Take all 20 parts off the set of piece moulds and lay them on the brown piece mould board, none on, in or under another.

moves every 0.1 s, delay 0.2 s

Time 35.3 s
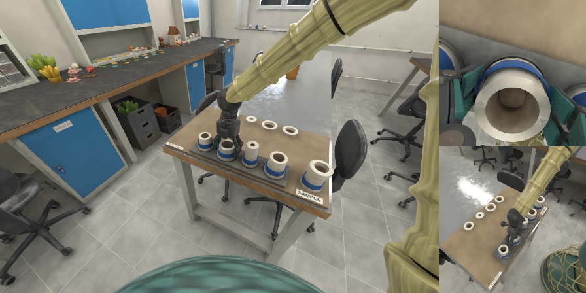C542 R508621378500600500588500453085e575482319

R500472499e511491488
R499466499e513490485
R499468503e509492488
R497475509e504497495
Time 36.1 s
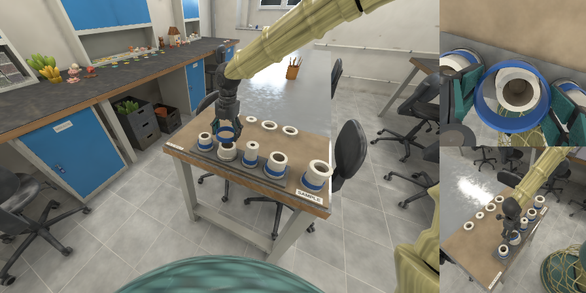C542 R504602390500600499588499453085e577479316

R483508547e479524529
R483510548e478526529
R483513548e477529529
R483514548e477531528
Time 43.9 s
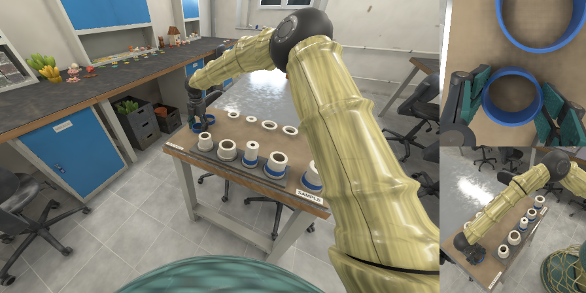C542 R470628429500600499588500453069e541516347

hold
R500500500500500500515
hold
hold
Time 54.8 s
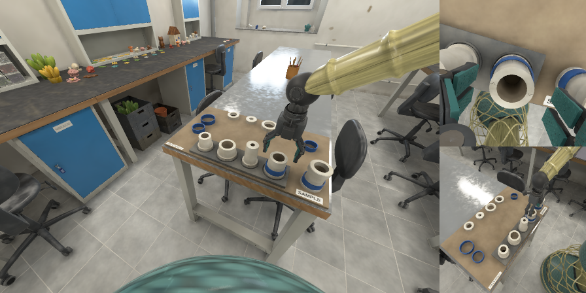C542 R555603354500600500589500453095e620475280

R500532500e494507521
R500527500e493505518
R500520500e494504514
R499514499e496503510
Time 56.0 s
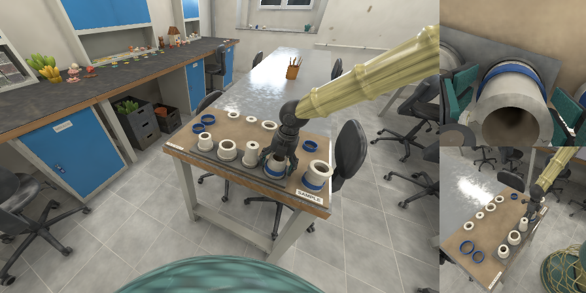C542 R556621354500600500589500453088e616478292

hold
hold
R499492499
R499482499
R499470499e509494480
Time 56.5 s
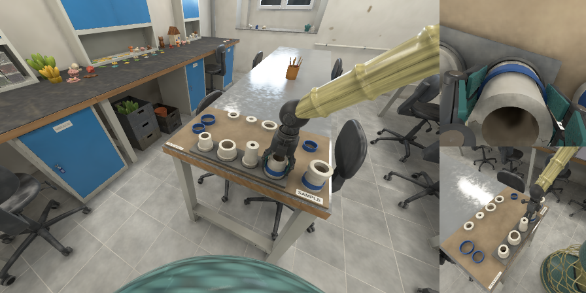C542 R556620354500600499589500453077e616478291

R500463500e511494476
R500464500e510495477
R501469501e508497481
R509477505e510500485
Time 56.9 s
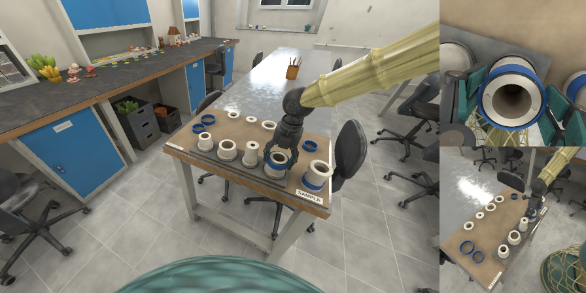C542 R556607354500600500589500453077e620475281

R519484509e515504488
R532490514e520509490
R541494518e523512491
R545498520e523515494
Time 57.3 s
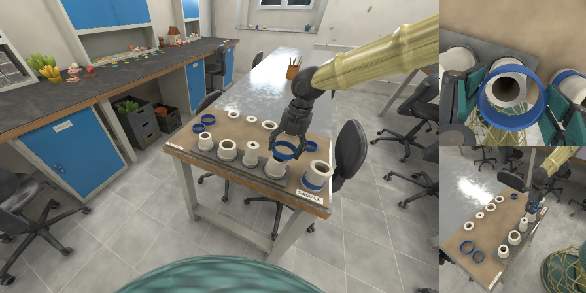C542 R562597357500600500589500454078e627477275

R546504521e521516498
R545513521e519517502
R543521519e516517507
R537530517e514517511
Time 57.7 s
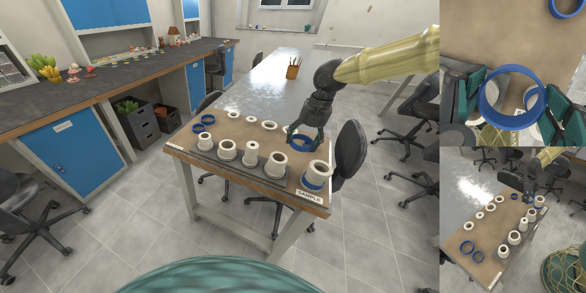C542 R581598366499600499589501453077e637485274

R531536514e511518515
R522541510e507516518
R514542507e504514519
R506535503e501511517
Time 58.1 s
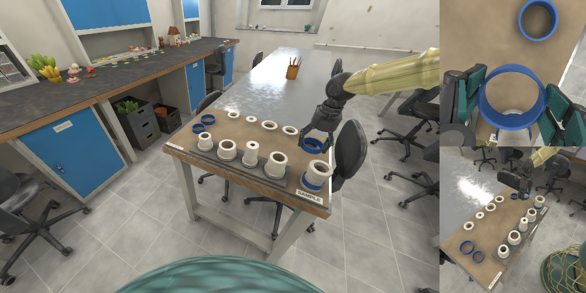C542 R597611372499600499588500453077e642493280

R502526501e500508512
R500517500e499505509
R500511500e500503506
R499506499e500501503
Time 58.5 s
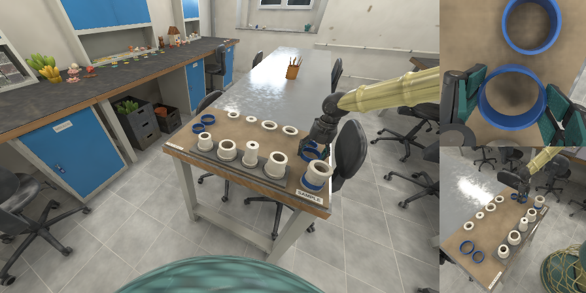C542 R600625374500600499588500453077e642497286

Re500501500
hold
hold
R500500501500500500515
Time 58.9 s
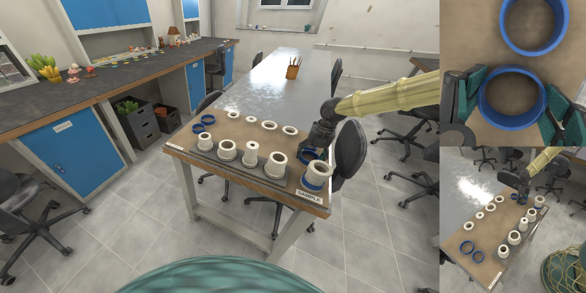C542 R600628374500600500589500454077e642497287

hold
hold
hold
R499498499
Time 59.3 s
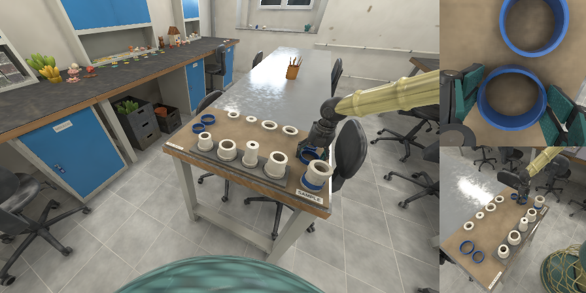C542 R600628374500600499589500453092e642497287

R499490499
R499480500500499500490
R498471499500492500500e506496485
R497468498500485500500e510499482
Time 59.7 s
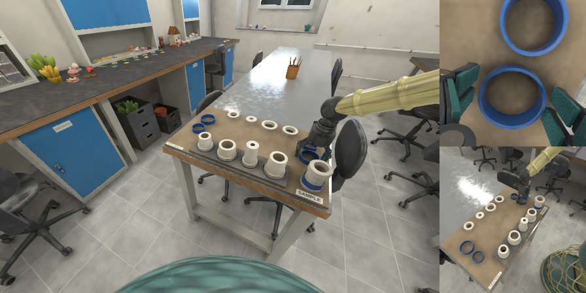C542 R599623374500600500589500454090e642496285

R495467497500482500500e508498483
R491466497500481500500e505498485
R487466495500481500500e504497486
R483467493500481500500e503497488
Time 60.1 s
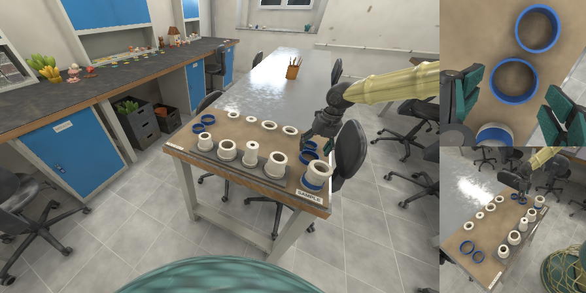C542 R598611373500600500597500474082e646495277

R480469491499482499500e501496491
R477472490499482499500
R474477489500482500500
R471481487500481501500
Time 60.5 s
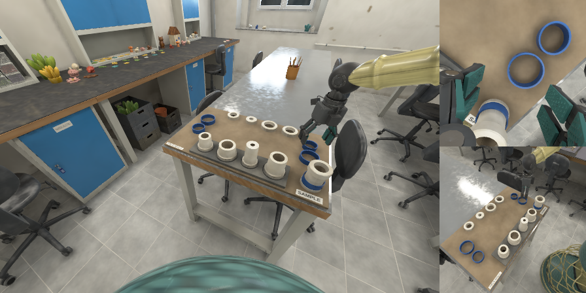C542 R589595369501600500600499506082e646493273

R469485486499481500500
R467489486499482500500e495496503
R466494485500482500500e497500506
R467498485500482501500
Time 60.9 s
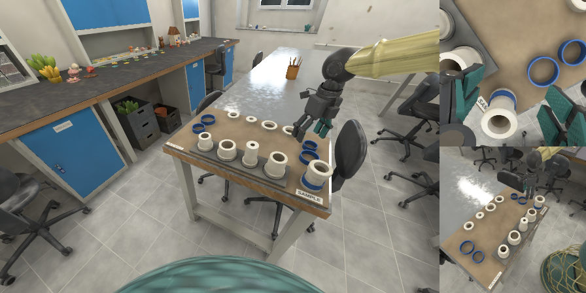C542 R576588363501600500594499534082e644491272

R468505486500482501500
R470512488500481501500
R476516490499481500500
R482518492499482500500e499508516
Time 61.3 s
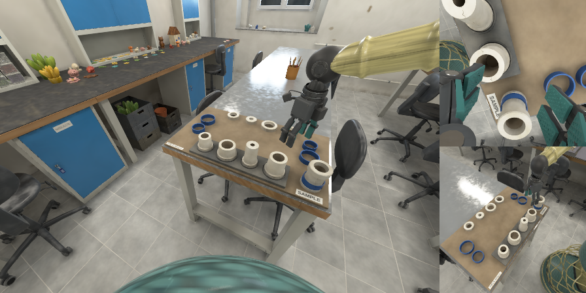C542 R563589358500600500583499556082e641490277

R488518494500482501500
R492517496500481501500
R495513498500482501500
R497510500500483500500
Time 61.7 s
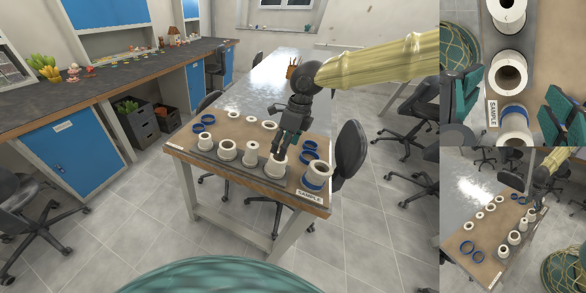C542 R556597354500600500563500577082e641493283

R499506500500489500500
hold
hold
hold
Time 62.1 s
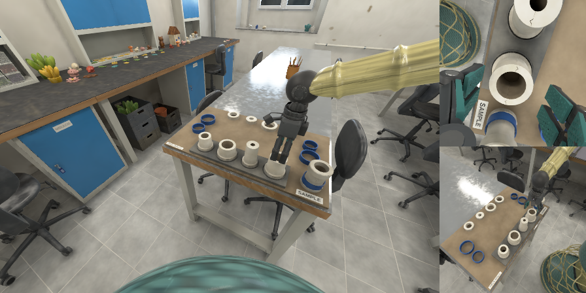C542 R555601354500600500546500589082e642496285

hold
R497512500e500504507
R496525499e497506515
R497530500e496506516
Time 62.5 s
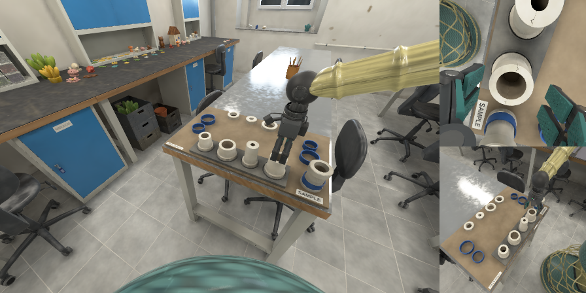C542 R555603354500600500546500589082e642496287

R498528500e496506514
R499521499
R500512500500500500471
R500506500
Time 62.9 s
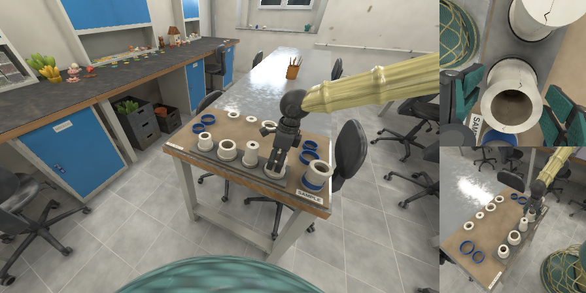C542 R554615354500600499547500589082e640499293

hold
hold
R500501500
hold
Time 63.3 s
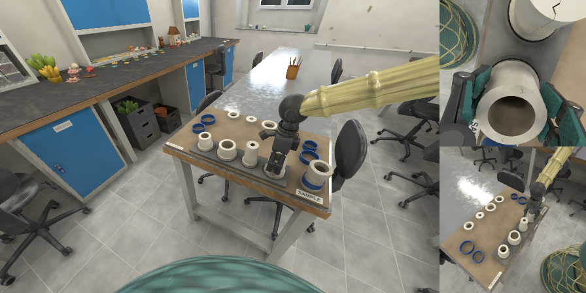C542 R554616354500600499546500589066e640499293

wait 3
R500493500
R500486501
R503484506
R507487514
R513494527e505508504
